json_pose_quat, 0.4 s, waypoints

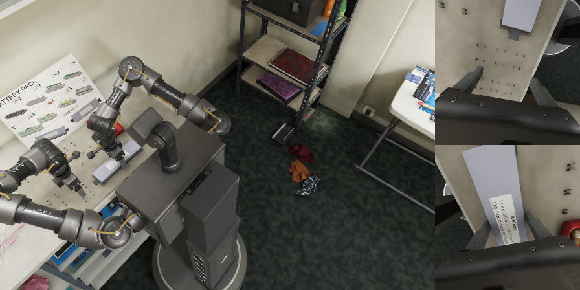R 430 6 891, 0 0 -100, 100 -3 0, 76. L 437 215 954, 0 0 -100, -100 3 0, 100. Base. Camera -391 322 2172, 33 -43 -84, -79 -61 0
{"right": {"position": [0.430, 0.006, 0.891], "rotation": [0.002, 0.717, 0.697, 0.000], "gripper": 0.076}, "left": {"position": [0.437, 0.215, 0.954], "rotation": [0.001, -0.695, 0.719, -0.001], "gripper": 0.100}, "base": [0.000, 0.000, 0.000]}

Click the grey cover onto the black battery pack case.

{"right": {"position": [0.431, 0.006, 0.899], "rotation": [0.001, 0.717, 0.697, 0.001]}, "left": {"rotation": [0.002, -0.695, 0.719, -0.001]}}
